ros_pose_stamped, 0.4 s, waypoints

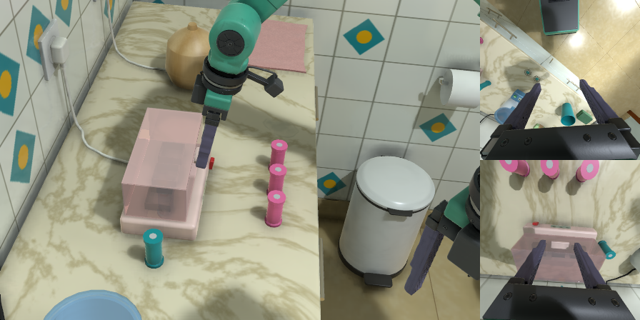R 374 -530 961, 12 -12 -99, 71 70 0, 58. L 450 -38 1126, 0 0 -100, 0 100 0, 80. Camera 846 56 1602, -52 -54 -66, -76 64 6
right_pose: {position: {x: 0.3741, y: -0.5302, z: 0.9610}, orientation: {x: 0.386, y: 0.919, z: -0.035, w: 0.078}}
right_gripper: {position: 0.0580}
left_pose: {position: {x: 0.4496, y: -0.0377, z: 1.1255}, orientation: {x: 0.001, y: -1.000, z: -0.001, w: 0.001}}
left_gripper: {position: 0.0800}

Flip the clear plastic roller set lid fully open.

right_pose: {position: {x: 0.3762, y: -0.5325, z: 0.9462}, orientation: {x: 0.386, y: 0.918, z: -0.036, w: 0.079}}
left_pose: {position: {x: 0.4492, y: -0.0374, z: 1.1257}, orientation: {x: 0.001, y: -1.000, z: 0.000, w: 0.000}}
